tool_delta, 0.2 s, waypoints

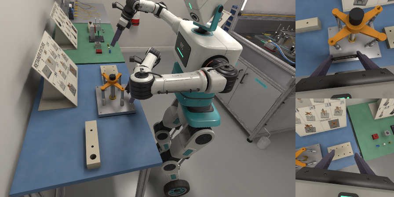R -156 469 1094, -39 92 5, 12 0 99, 82. L -31 631 777, -40 91 -13, -28 1 96, 99. Base. Camera 709, 7 64 76, 99 -11 0

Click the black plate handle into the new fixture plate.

R500500500500500500500 L498537506499500500490 B500500500
